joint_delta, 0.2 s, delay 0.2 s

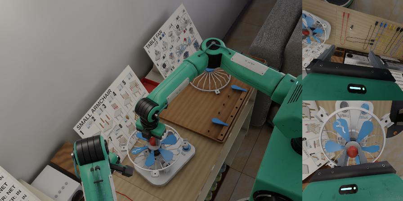R joints 95 15 -93 91 -85 88 167, 572 22 211, -1 0 -100, -100 1 1, 33. L joints 106 56 -75 100 105 -116 49, 537 335 428, 0 0 -100, 0 100 0, 110. Torso joints 604. Base. Camera 140 598 1322, 37 -53 -76, -87 -47 -10

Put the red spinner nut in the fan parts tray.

R501500501503499501484467 L500500500501500500500500 B500500500
